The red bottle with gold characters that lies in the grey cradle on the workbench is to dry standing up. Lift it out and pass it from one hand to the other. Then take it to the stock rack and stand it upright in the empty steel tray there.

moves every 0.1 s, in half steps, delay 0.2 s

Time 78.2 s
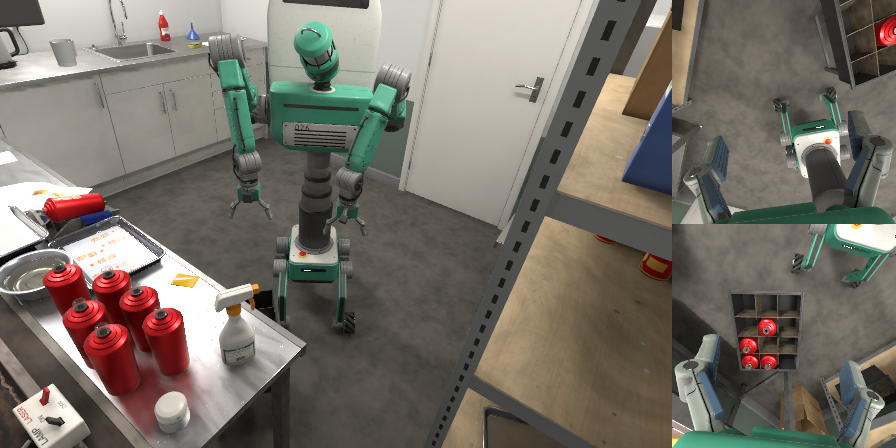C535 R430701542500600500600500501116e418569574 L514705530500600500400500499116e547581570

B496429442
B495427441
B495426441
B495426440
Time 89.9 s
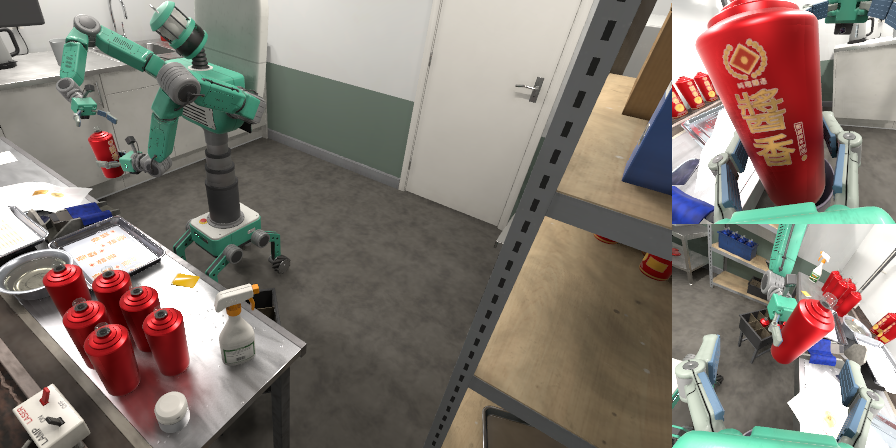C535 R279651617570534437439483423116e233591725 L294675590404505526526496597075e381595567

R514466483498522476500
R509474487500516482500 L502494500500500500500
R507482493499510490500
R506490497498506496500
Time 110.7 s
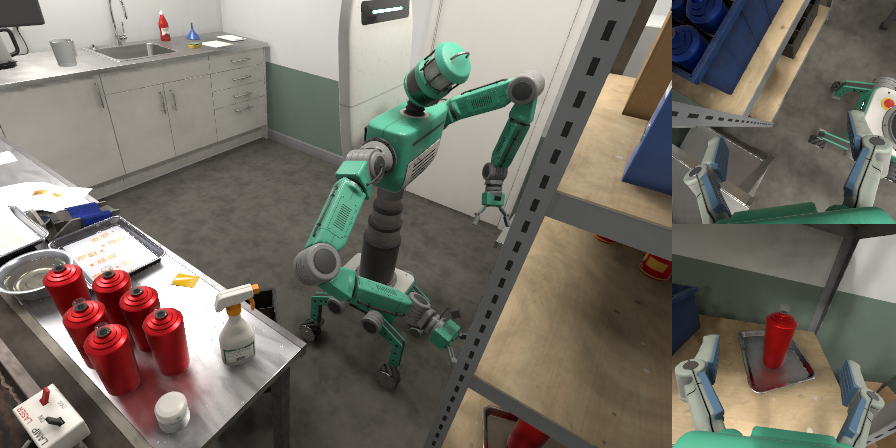C535 R608721414573518434433500426116e496669446 L669715570501585447400500498116e668585595

hold
R500500502
hold
hold
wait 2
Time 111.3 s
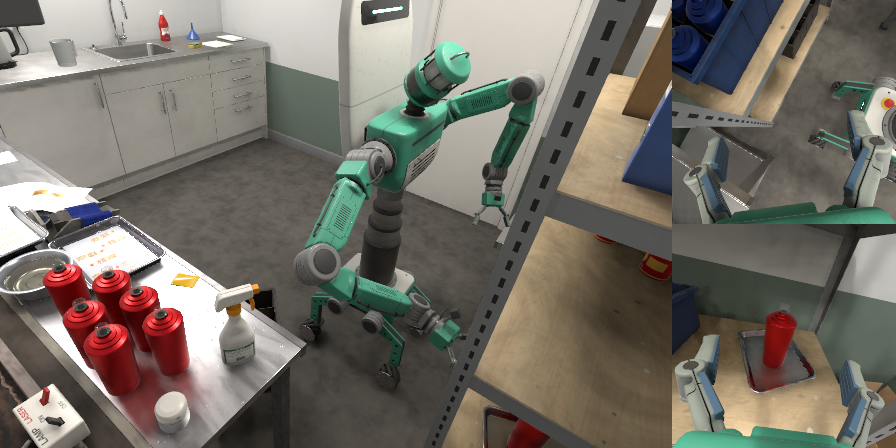C535 R609721414573518434433500426116e496669447 L669715570501585447400500498116e668585595

hold
hold
hold
hold
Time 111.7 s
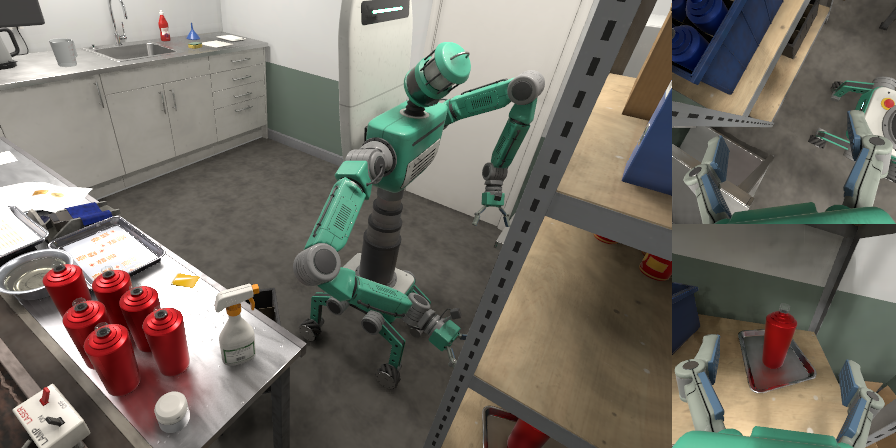C535 R609721414573518434433500426116e496669447 L669715570501585447400500498116e668585595

hold
hold
hold
hold
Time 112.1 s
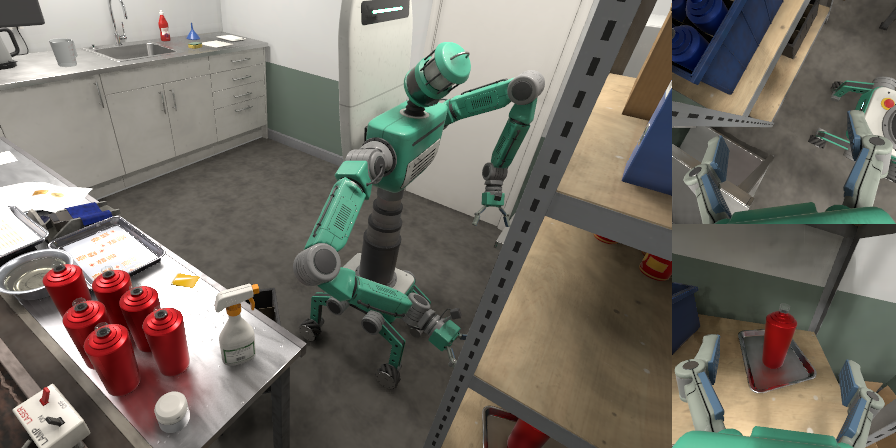C535 R609721414573518434433500426116e496669447 L669715570501585447400500498116e668585595

done
